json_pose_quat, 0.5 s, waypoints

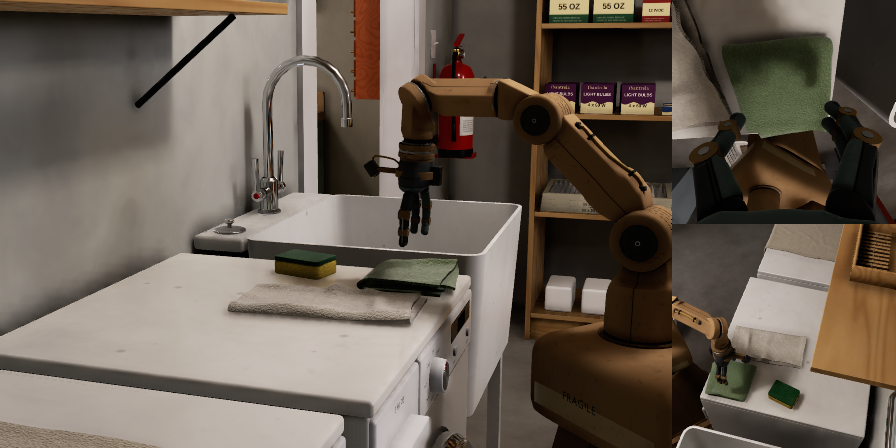R 254 -333 87, 3 -4 -100, -73 -68 1, 80, tips 0 -48 122, 10 47 123, -10 46 123. Camera 1028 967 415, -43 -88 -20, -90 44 -1
{"arm": {"position": [0.254, -0.333, 0.087], "rotation": [0.013, 0.917, -0.399, 0.022], "gripper": 0.080, "thumb": [0.000, -0.048, 0.122], "index": [0.010, 0.047, 0.123], "middle": [-0.010, 0.046, 0.123]}}

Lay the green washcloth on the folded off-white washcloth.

{"arm": {"position": [0.258, -0.334, 0.032], "rotation": [0.065, 0.913, -0.386, 0.114], "gripper": 0.081, "middle": [-0.010, 0.047, 0.123]}}
